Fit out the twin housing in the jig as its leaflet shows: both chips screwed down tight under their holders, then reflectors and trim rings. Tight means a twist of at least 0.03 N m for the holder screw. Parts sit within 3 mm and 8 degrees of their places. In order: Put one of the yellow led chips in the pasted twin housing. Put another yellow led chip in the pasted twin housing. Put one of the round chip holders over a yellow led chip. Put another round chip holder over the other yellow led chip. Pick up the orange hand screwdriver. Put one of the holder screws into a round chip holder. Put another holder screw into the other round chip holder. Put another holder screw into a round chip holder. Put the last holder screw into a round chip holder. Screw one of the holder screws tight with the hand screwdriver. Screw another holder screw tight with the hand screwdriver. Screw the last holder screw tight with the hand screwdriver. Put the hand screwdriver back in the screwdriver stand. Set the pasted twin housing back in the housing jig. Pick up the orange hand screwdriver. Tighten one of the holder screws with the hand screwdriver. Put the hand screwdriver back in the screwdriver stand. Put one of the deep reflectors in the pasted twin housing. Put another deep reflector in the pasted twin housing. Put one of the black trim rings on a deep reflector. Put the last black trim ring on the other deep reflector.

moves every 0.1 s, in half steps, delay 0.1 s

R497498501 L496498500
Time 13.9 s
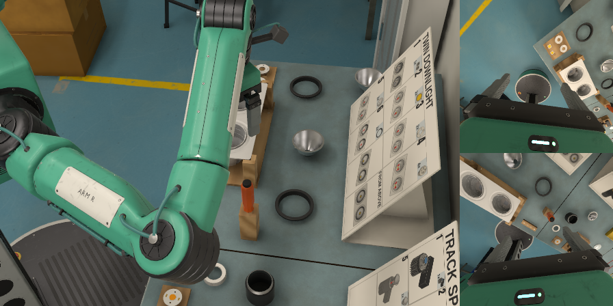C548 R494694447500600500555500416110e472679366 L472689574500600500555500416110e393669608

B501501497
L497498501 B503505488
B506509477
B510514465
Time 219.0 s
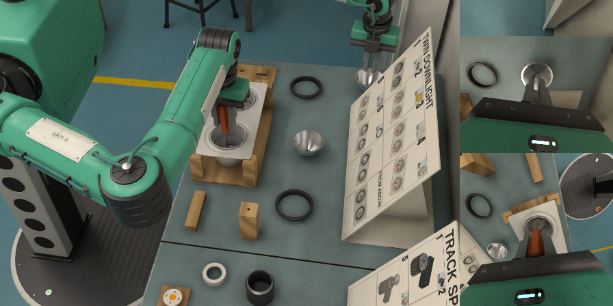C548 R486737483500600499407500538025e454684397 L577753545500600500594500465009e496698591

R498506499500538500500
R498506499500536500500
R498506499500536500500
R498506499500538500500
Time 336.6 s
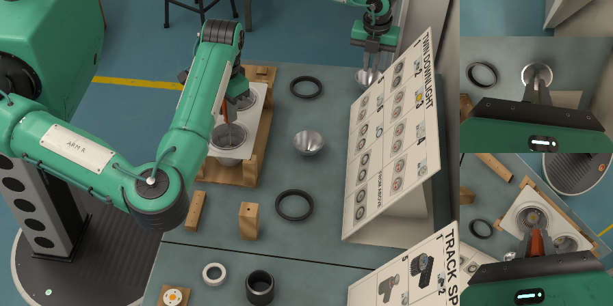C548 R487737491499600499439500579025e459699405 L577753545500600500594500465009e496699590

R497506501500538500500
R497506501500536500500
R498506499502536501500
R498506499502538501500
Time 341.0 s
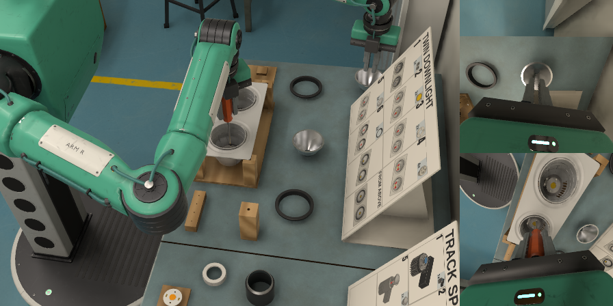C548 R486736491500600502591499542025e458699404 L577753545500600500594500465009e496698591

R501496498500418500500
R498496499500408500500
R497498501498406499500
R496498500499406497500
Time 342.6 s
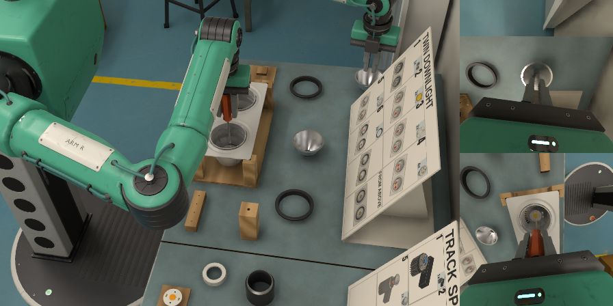C548 R487736491500600499400500506025e459696404 L577753545500600500594500465009e496699591

R498500499501408498500e499494497
R496498500499408497500
R497496501498408499500
R498496499500408500500
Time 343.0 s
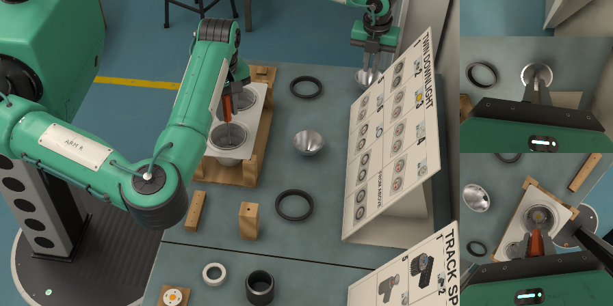C548 R487736491502600499418501442025e459695404 L578753545500600500594500465009e496700591

R498498499500406500500
R498498499500406500500
R497498501498406499500
R497500501498406499500
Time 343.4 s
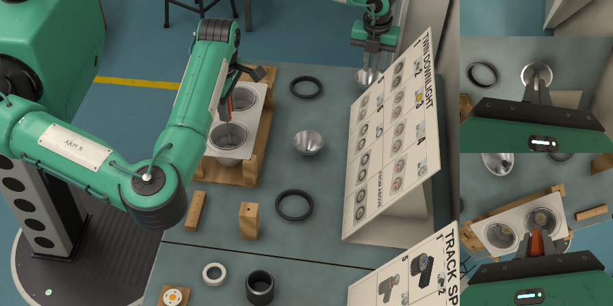C548 R487736491502600500473501404025e458695403 L577753545500600500594500465009e496699591

R498498499500406500500
R498498499500408500500
R498498499500428500500
R497498501498464499500
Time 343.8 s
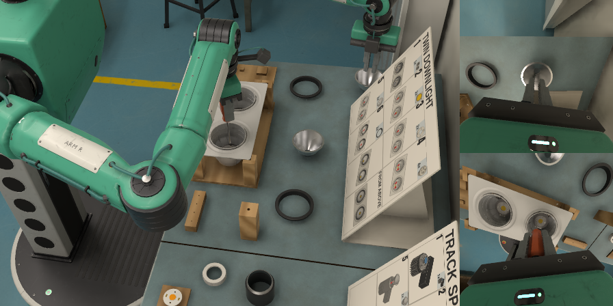C548 R487736491502600501539500408025e458696403 L577753545500600500594500465009e496700591

hold
hold
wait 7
R499498502
hold
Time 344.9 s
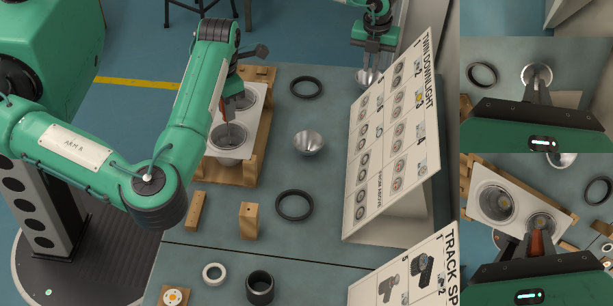C548 R487736491502600501547500412025e458695403 L577753545500600500594500465009e496700591

R498500499500498500500
hold
R498498499
hold
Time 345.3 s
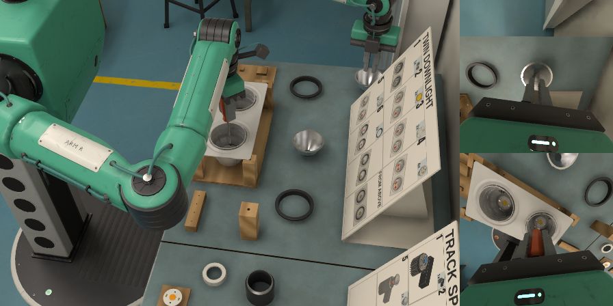C548 R487736491502600501548500412025e459696403 L577753545500600500594500465009e496700591

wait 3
R497502501
R497504501
R498504499
R498502499
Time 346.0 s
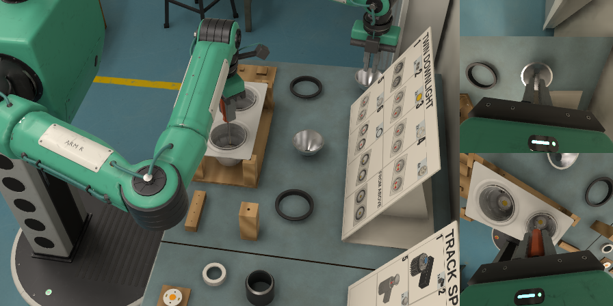C548 R487736491502600501548500412025e459696404 L577753545500600500594500465009e496700591

R496504499
hold
R497504501
hold
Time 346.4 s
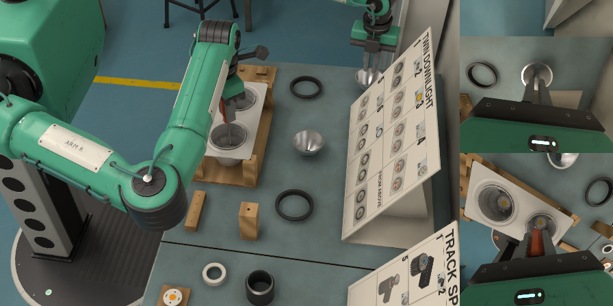C548 R487737491502600501547500412025e458696403 L577753545500600500594500465009e496699591

R498504499502500501500
hold
hold
R498498499500500500500
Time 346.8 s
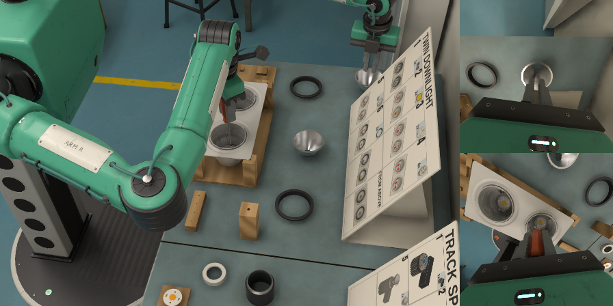C548 R487737491502600501547500412025e458696403 L577753545500600500594500465009e496700591

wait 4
R498500499
hold
R498502499
hold
R497502501498504499500
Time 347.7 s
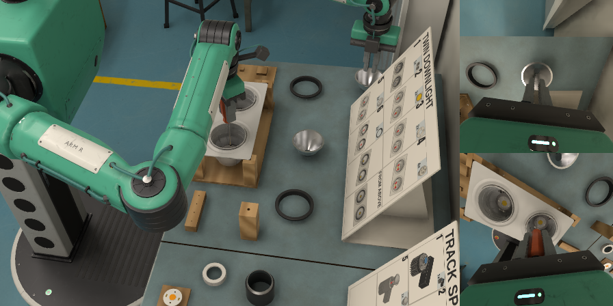C548 R487737491502600501547500412025e458696403 L577753545500600500594500465009e496699591

R497502501498510499500
R498504499500514500500
R498502499500516500500
R498502499500518500500
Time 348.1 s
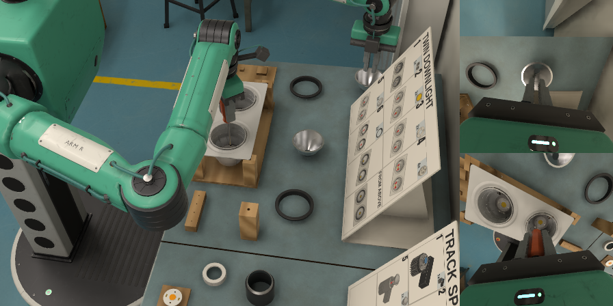C548 R487737491502600500542500409025e458696403 L577753545500600500594500465009e496700591

R498502499500518500500
R498502499500516500500
R498502499500516500500
R498502499500516500500
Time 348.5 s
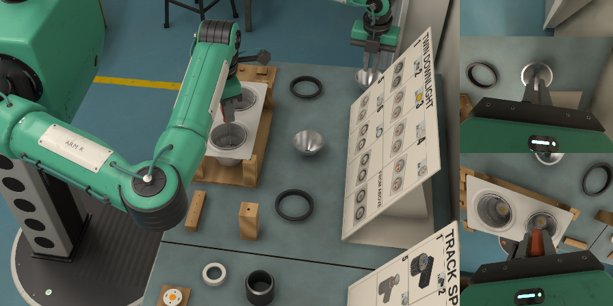C548 R487737491502600501531500405025e458696403 L577753545500600500594500465009e496700591

R498502499500518500500
R498502499500518500500
R498502499500516500500
R498502499500516500500
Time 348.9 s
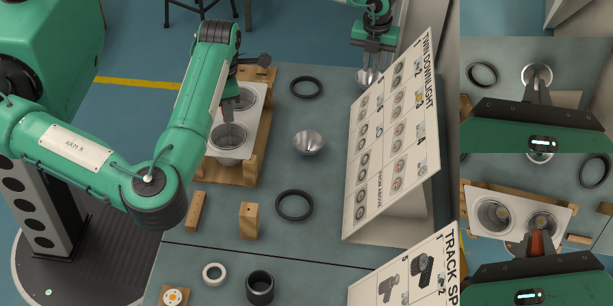C548 R487737491502600500518500402025e459696403 L577753545500600500594500465009e496700591

R498502499500518500500
R498502499500518500500
R498502499500516500500
R498502499500516500500
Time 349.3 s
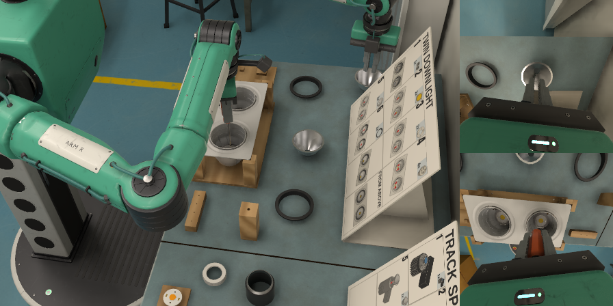C548 R487737491502600500506500400025e458696403 L577753545500600500594500465009e496700591

R497502501498516499500
R497502501498518499500
R498502499500518500500
R498502499500516500500
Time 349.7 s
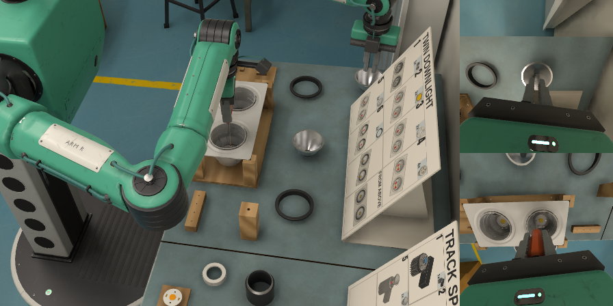C548 R487737491502600500494500400025e459696404 L577753545500600500594500465009e496700591

R498502499500516500500
R498502499500516500500
R498502499500518500500
R496502499501518498500
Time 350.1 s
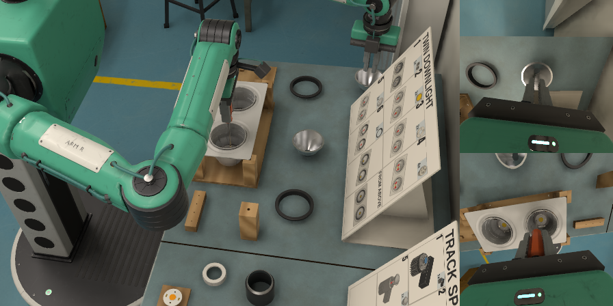C548 R487737491502600500482500402025e459696404 L577753545500600500594500465009e496700591

R498502499500516500500
R498502499500516500500
R498502499500516500500
R498496499500494500500
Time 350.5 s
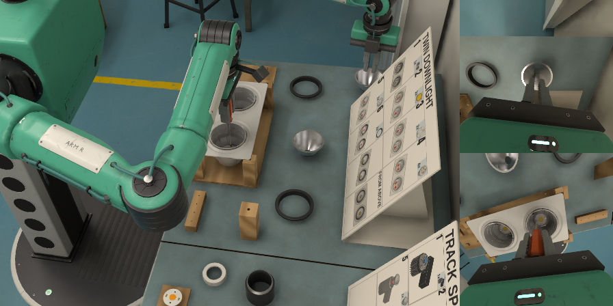C548 R487737491502600500470500405025e459697404 L577753545500600500594500465009e496700591

hold
hold
hold
hold
R498500499
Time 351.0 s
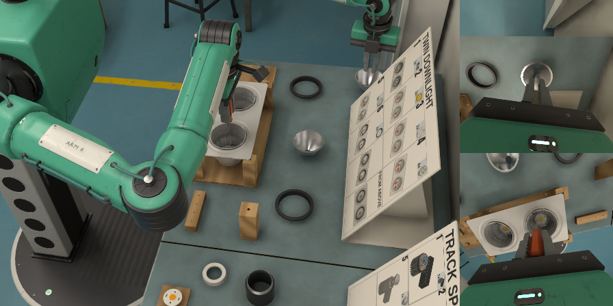C548 R487737491502600500473501404025e459697404 L577753545500600500594500465009e496700591

R498502499
R498504499
R498504499
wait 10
R498506499
hold
R498506499500514500500
R498506499500536500500
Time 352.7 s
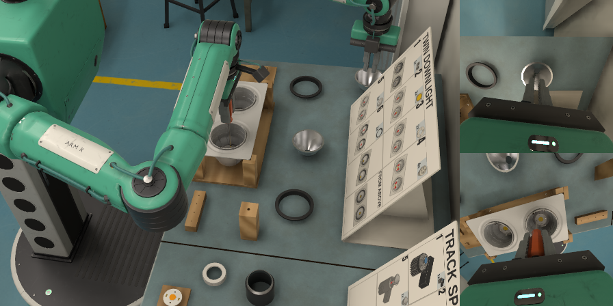C548 R487737491502600500472501404025e459697404 L577753545500600500594500465009e496700591

R498506499500554500500
R498508499500560500500
R498506499500564500500
R498506499500562500500
